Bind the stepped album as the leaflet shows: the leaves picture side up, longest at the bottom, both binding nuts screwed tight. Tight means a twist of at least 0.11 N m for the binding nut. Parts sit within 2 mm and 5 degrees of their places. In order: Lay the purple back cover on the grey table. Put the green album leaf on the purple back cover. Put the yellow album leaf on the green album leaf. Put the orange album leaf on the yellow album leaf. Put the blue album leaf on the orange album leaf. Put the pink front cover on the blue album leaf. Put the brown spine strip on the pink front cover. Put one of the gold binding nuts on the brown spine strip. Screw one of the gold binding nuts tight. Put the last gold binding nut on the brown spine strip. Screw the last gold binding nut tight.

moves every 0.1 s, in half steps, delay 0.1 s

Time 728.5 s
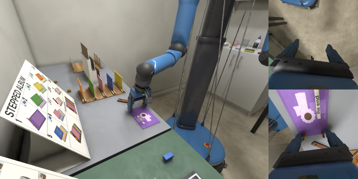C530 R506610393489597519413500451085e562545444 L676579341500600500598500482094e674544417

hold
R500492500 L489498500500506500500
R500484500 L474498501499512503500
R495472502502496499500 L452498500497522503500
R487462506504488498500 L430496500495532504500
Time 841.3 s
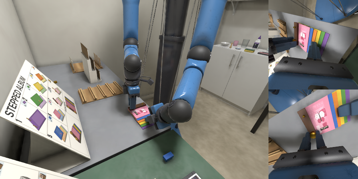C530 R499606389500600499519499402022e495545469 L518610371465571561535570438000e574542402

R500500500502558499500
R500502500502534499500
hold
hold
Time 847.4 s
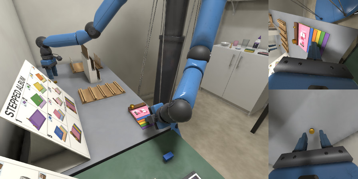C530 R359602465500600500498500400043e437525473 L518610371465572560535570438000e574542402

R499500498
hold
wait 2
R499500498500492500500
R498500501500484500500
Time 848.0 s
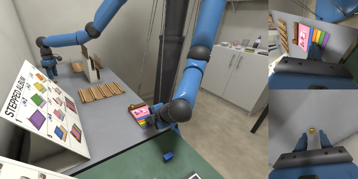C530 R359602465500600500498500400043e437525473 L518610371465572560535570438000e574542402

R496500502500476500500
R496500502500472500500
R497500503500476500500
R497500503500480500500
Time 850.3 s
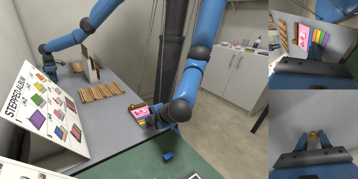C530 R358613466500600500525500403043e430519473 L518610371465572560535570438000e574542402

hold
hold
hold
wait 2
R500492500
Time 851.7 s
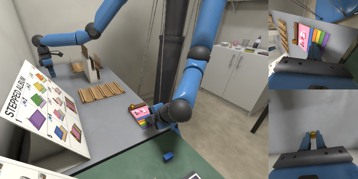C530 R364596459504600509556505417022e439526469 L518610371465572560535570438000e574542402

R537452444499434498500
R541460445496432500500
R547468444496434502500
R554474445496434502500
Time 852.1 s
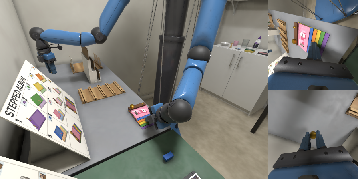C530 R372585448500599510589505455022e448532465 L518610371465572560535570438000e574542402

R561480445498434501500
R568486446500434500500
R575490447500434500500
R580496449502434499500
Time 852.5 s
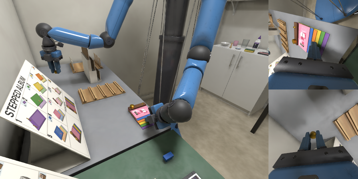C530 R386580436494600508600506504022e460538464 L518610371465572560535570438000e574542402

R585500451504436498500
R591504453505436498500
R594510456507436497500
R597514461509436496500
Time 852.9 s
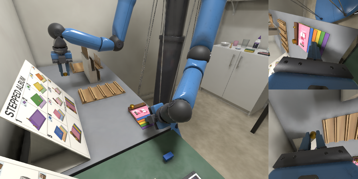C530 R405580426491599506586505552022e474542466 L518610371465572560535570438000e574542402

R596516464511436495500
R596518466511434495500
R596518470513434494500
R595520473512436492500
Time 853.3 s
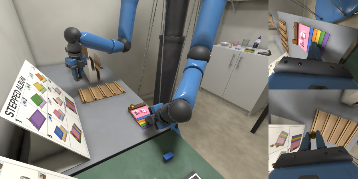C530 R426583418489599509550497587022e485544469 L518610371465572560535570438000e574542402

R593522472510436493500
R591522473508436494500
R590522475508436494500
R587522474508436492500
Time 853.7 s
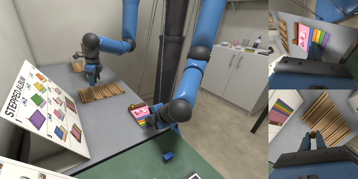C530 R447587412487598512502488599022e491545474 L518610371465572560535570438000e574542402

R587522474507436490500
R589522474505436491500
R589520474502436490500
R590520475501436488500
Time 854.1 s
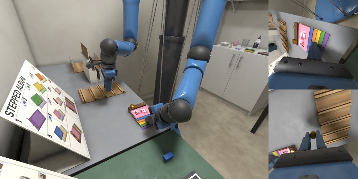C530 R467592407486598511454484587022e494545478 L518610371465572560535570438000e574542402

R590520475500436489500
R589518478500436489500
R588516481499440487500
R582514483499446487500
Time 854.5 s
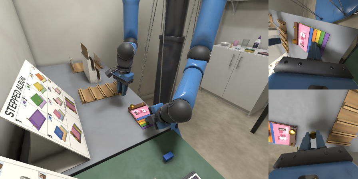C530 R487595403489599506417488554022e494545479 L518610371465572560535570438000e574542402

R575510486499452487500
R564508491498460490500
R554508493498466490500
R543506494499472492500
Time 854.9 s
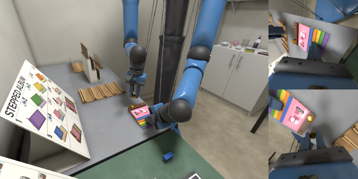C530 R503598401495600502402495520022e494545479 L518610371465572560535570438000e574542402

R535504495499478494500
R527504497498484496500
R516502497499490498500
hold
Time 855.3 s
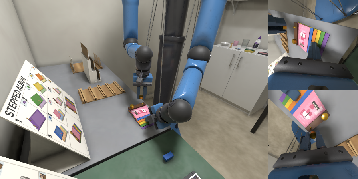C530 R512599400500600500400500502022e494545478 L518610371465572560535570438000e574542402

R501500497499498498500
hold
hold
hold
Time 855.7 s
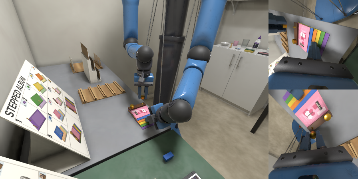C530 R513599400500600499400500499022e494545478 L518610371465572560535570438000e574542402

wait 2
R501504493
R501508487
R501510482
R500510485
R500510491
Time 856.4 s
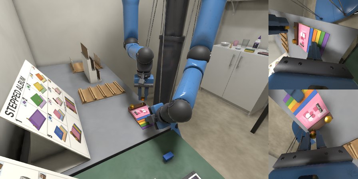C530 R513600398500600500400500499022e495545476 L518610371465572560535570438000e574542402

R500512496
R499516498
R499518498
R499518498
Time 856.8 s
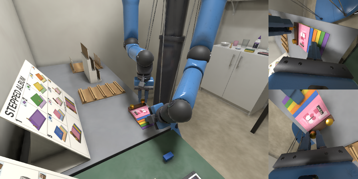C530 R513603397500600500400500499022e495545475 L518610371465572560535570438000e574542402

R499514498
hold
hold
R499502498500530500500
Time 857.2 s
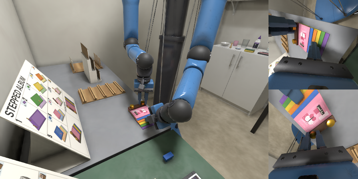C530 R513606397500600500400500499022e495545475 L518610371465572560535570438000e574542402

R499502498500564500500
R499502498500588500500
R499502498500606500500
R499502498500616500500
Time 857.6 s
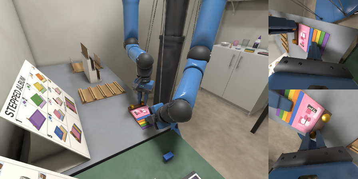C530 R513606397500600499408500540022e495545475 L518610371465572560535570438000e574542402

R499502498500616500500
R497502499500616500500
R497502499500618500500
R497502499500618500500
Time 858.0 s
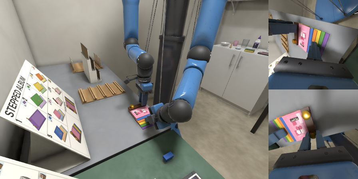C530 R513606397500600499473501596022e495545475 L518610371465571560535570438000e574542402

R497502499500616500500
R498502501500616500500
R498502501500616500500
R498502501500616500500
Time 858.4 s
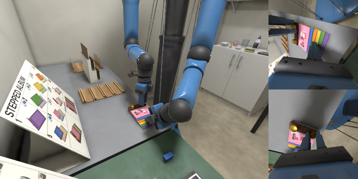C530 R513606397500600500558501582022e495545475 L518610371465571560535570438000e574542402

R498502501500618500500
R499502503500618500500
R499502503500616500500
R499502503500616500500
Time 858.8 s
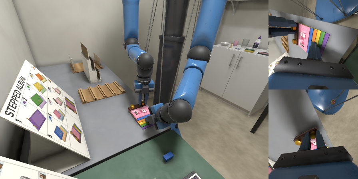C530 R513606397499600500600501506022e495545475 L518610371465571561535570438000e574542402

R499502503500616500500
R501502502500616500500
R501502502501616497500
R501502502499618498500
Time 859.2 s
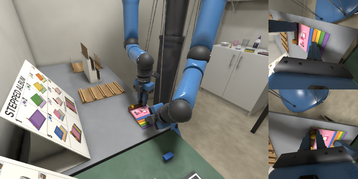C530 R513606397499600500568501427022e495545475 L518610371465571561535570438000e574542402

R501502502500618500500
R503502501500616500500
R502502499499616498500
R502500499499616498500
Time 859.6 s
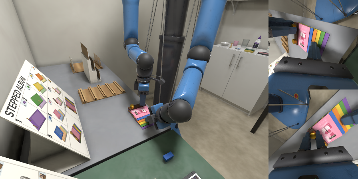C530 R513606397499600500485500401022e495545475 L518610371465572561535570438000e574542402

R502500499500614500500
R502500499500596500500
R501502497500574500515
R501502497500542500506
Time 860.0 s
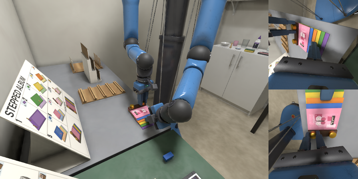C530 R513606397500600500417500444022e495545475 L518610371465572561535570438000e574542402

hold
hold
hold
R499500498500500500500
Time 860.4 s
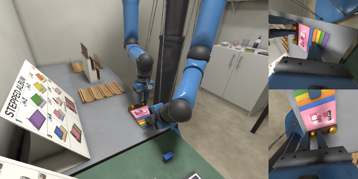C530 R513606397500600500408500460028e495545475 L518610371465572560535570438000e574542402

R499500498500496500500
R499500498500470500500
R499500498500440500500
R499500498500412500500
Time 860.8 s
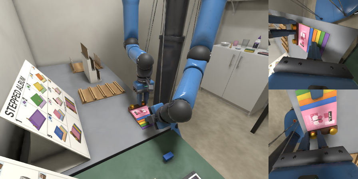C530 R513606397500600500413500451028e495545475 L518610371465572560535570438000e574542402

R499500498500394500500
R499500498502386499500
R499500498502384499500
R499500498500382500500
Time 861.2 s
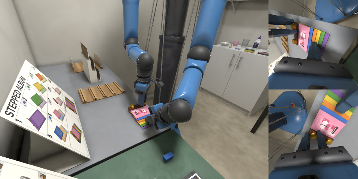C530 R513606397500600500470500405028e495545475 L518610371465572560535570438000e574542402

R499502498500384500500
R499502498500384500500
R499500498500384500500
R500500500502384499500
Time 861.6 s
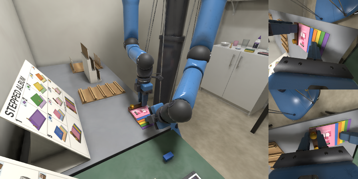C530 R513606397500600500555500417028e495545475 L518610371465572560535570438000e574542402

R499500498502382499500
R499500498500382500500
R501500497500384500500
R499502498500384500500
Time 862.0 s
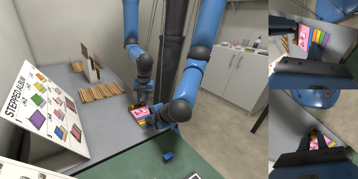C530 R513606397500600500600500491028e495545475 L518610371465572560535570438000e574542402

R499502498500384500500
R499500498500384500500
R499500498500382500500
R499500498500384500500
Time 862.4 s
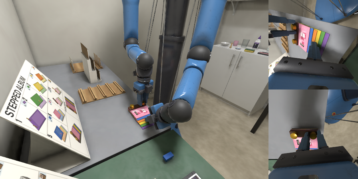C530 R513606397500600500570500571028e495545475 L518610371465572560535570438000e574542402

R500500500500384500500
R499500498500384500500
R499502498500384500500
R501502497500382500500
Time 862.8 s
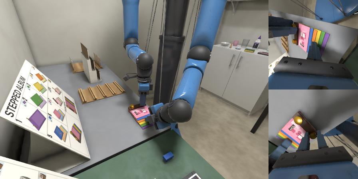C530 R513606397500600500489500599028e495545475 L518610371465572560535570438000e574542402

R501500497500382500500
R499500498500384500500
R499500498500388500500
R499500498500404500500
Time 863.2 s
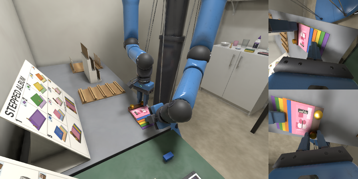C530 R513606397500600500415500553028e495545475 L518610371465572560535570438000e574542402

R499500498500424500481
R499500498500458500500
hold
R500502500500498500500
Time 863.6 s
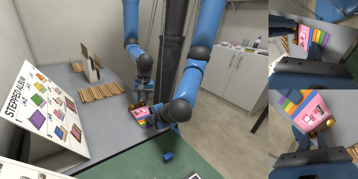C530 R513606397500600500400500500028e495545475 L518610371465572560535570438000e574542402

hold
hold
hold
hold
R499502498500530500500
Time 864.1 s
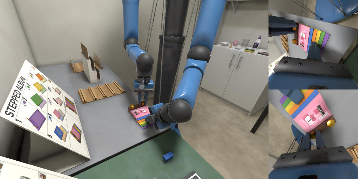C530 R513606397500600500400500499021e495545475 L518610371465571560535570438000e574542402

R499502498500564500500
R499502498500590500500
R499502498500606500500
R499502498500614500500
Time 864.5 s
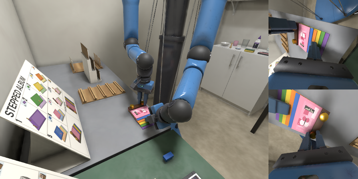C530 R513606397500600500413500550021e495545475 L518610371465572560535570438000e574542402

R499500498500616500500
R499500498500616500500
R497500499500616500500
R497500499500618500500
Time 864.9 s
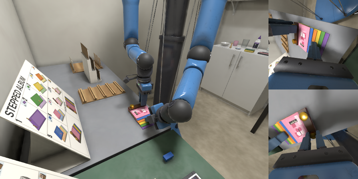C530 R513606397500600500483500599021e495545475 L518610371465571561535570438000e574542402

R498500501500618500500
R498500501500616500500
R498500501500616500500
R498500501500618500500
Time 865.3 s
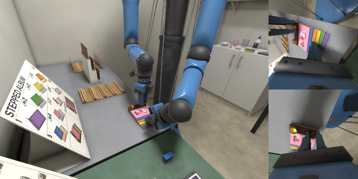C530 R513606397500600500566500575021e495545475 L518610371465571561535570438000e574542402

R498500501500618500500
R498500501500616500500
R498500501500616500500
R498500501500616500500
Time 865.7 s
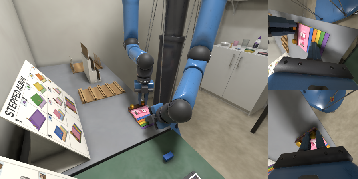C530 R513606397500600500600500495021e495545475 L518610371465571561535570438000e574542402

R500500500502616499500
R500500500502618499500
R500500500500618500500
R500500500500616500500
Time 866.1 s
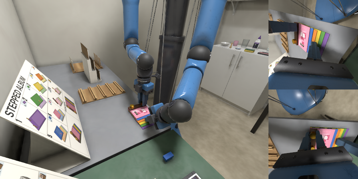C530 R513606397500600500559500419021e495545475 L518610371465571561535570438000e574542402

R500500500500616500500
R500500500500616500500
R500500500500616500500
R500500500500616500500
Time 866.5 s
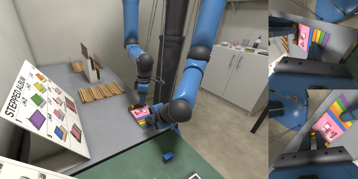C530 R513606397500600500475500403021e495545475 L518610371465571561535570438000e574542402

R500500500500614500500
R500500500500598500500
R500500500500574500515
R499500498500542500507
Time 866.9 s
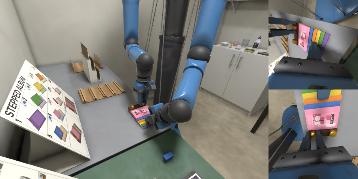C530 R513606397500600500414500450021e495545475 L518610371465571561535570438000e574542402

hold
hold
hold
hold
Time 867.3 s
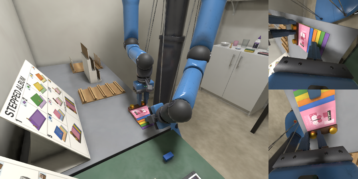C530 R513606397500600500408500460028e495545475 L518610371465572560535570438000e574542402

R499500498500496500500
R499500498500470500500
R499500498500440500500
R501500497500412500500
